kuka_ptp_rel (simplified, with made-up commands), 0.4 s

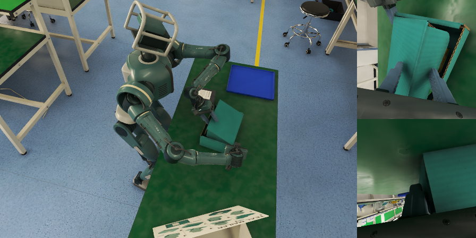R joints 69 29 -79 55 -49 68 -87, 569 -84 48, -8 82 -57, -100 -10 0, 0. L joints 100 8 -105 120 55 -89 25, 407 -28 130, 65 -2 -76, -76 2 -65, 50. Torso joints 330. Base. Camera 538 -976 1215, -21 62 -76, 93 36 3

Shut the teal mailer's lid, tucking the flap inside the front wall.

R: PTP_REL {A1 0.01, A2 0.03, A3 -0.02, A4 0.10, A5 -0.03, A6 -0.06, A7 0.06}
R: GRIP(0.1)
L: PTP_REL {A1 -2.33, A2 1.25, A3 1.13, A4 -2.03, A5 4.94, A6 2.77, A7 -3.93}
L: GRIP(56.8)
